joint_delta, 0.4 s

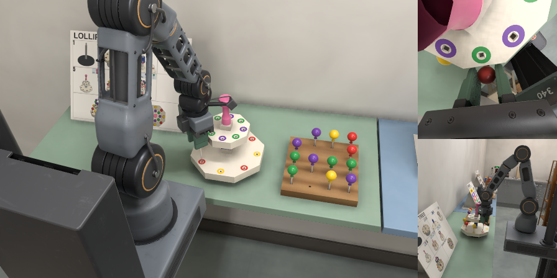R joints 5 10 142 1 29 33, 339 -24 134, -1 1 -100, -63 -77 0, 26. Torso joints 536. Base. Camera -426 -391 894, 68 30 -67, 35 -94 -6

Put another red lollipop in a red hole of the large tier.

R501539506505452495494 B500500500
